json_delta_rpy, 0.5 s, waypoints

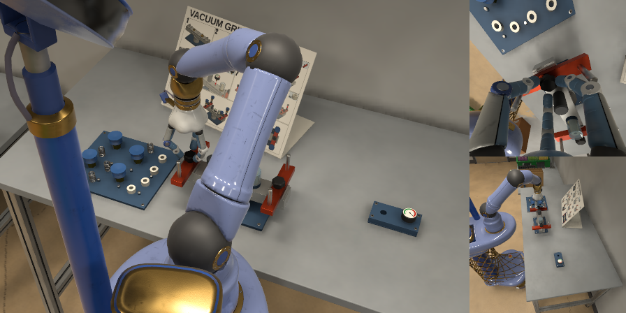R 471 98 138, 0 0 -100, 33 -95 0, 30, tips 0 -23 146, 20 11 146, -20 12 147. Base. Camera -602 -137 1145, 73 9 -68, 13 -99 1

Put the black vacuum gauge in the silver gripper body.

{"arm": {"position": {"x": 0.8, "y": -1.5, "z": 45.5}, "grip": 0.22, "thumb": {"thumb_x": 0.0, "thumb_y": -1.0, "thumb_z": 1.0}, "index": {"index_x": 0.3, "index_y": 0.9, "index_z": 0.2}, "middle": {"middle_x": -1.3, "middle_y": 0.1, "middle_z": 0.1}}}
